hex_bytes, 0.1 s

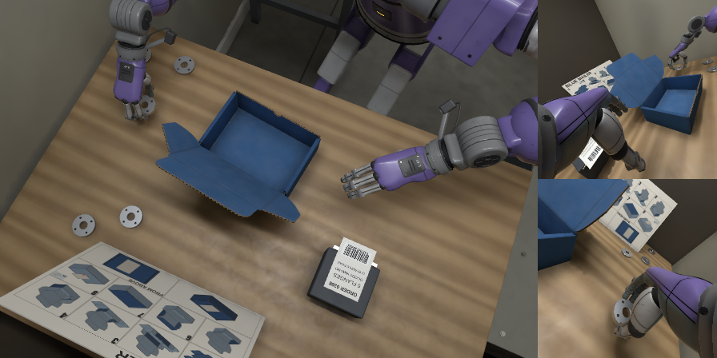R -311 938 477, 0 100 -1, -30 -1 -96, 46, tips 15 14 124, 24 74 125, 6 76 126, -10 43 56. L 196 827 261, -30 95 8, 90 25 36, 89, tips 15 5 124, 21 -99 125, 4 -99 125, -13 -99 122. Base. Camera 1792, -1 96 29, 100 1 0

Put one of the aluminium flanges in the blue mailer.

8237EF7C0800800800AEC8008008007F87F17FD800800800800800800800800800800800800128800800800800800800800800800800800800800800800
